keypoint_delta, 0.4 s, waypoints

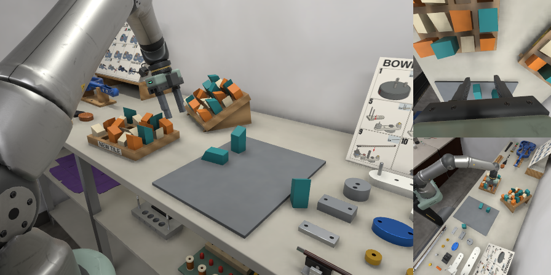R -109 287 847, 25 95 -16, 57 -2 82, 54. Base. Camera 406, -2 41 91, 100 4 0

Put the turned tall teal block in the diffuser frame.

R566583415582440444578443447 B500500500
